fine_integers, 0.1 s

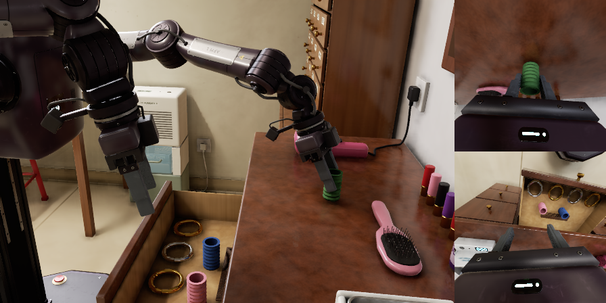R 436 -328 904, 24 7 -97, -26 97 0, 71. L 754 -39 806, 44 -17 -88, 36 93 0, 37. Camera 623 -855 1195, -11 92 -38, 99 13 1
43613,-32827,90443,-3813,28619,494,7055,75430,-3899,80598,4904,26155,-1204,3700

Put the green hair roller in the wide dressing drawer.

43574,-32808,90470,-3813,28617,491,7055,74511,-3668,81994,4892,26170,-1207,3440
